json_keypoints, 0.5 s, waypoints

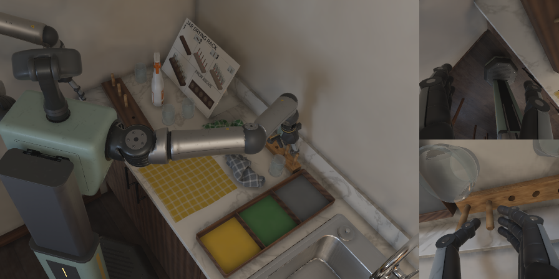R 501 -738 994, 19 -21 -96, 75 66 1, 31, tips 0 -25 145, 23 24 146, 0 24 147, -23 23 147. L 432 220 1095, 0 0 -100, 0 -100 0, 126, tips 0 76 145, 23 -74 147, 0 -74 147, -23 -74 147. Base. Camera -668 -554 2320, 64 9 -76, 22 -97 8
{"right": {"points": [478.2, -713.2, 1109.3, 481.8, -754.5, 993.8, 520.2, -721.1, 994.3], "thumb": [0.0, -24.9, 144.9], "index": [23.0, 23.5, 146.3], "middle": [0.0, 23.7, 146.8], "ring": [-23.0, 22.9, 146.8]}, "left": {"points": [432.4, 219.5, 1214.7, 432.2, 146.5, 1094.7, 432.2, 292.6, 1094.8], "thumb": [0.0, 75.7, 144.9], "index": [23.0, -74.1, 146.5], "middle": [0.0, -74.1, 146.5], "ring": [-23.0, -74.1, 146.5]}, "base": [0.0, 0.0, 0.000]}

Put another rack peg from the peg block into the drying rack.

{"right": {"points": [478.7, -710.5, 1107.0, 482.2, -752.0, 991.5, 521.0, -718.2, 992.1], "thumb": [0.0, -25.1, 145.2], "index": [23.0, 23.6, 146.3], "middle": [0.0, 24.6, 147.0], "ring": [-23.0, 22.5, 146.5]}, "left": {"points": [432.3, 219.8, 1214.7, 432.1, 146.7, 1094.8, 432.0, 292.8, 1094.7]}}
